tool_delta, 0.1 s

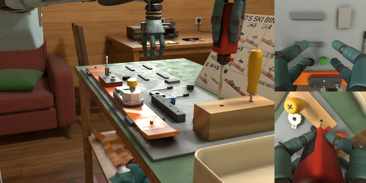R 196 81 660, -4 100 3, -41 1 -91, 15, tips 21 -15 128, 19 16 128, -19 17 129, -19 -19 130. L 60 211 1142, 0 100 0, 34 0 -94, 39, tips 19 28 131, 19 -28 131, -19 -28 131, -19 28 131. Base. Camera 1140, 0 30 95, 100 0 0

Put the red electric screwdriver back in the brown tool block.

R506503498500501501486t498523488i500464476m500461474r500541473 L500499500500500500501t500500500i500499500m500500500r500500500 B500500500
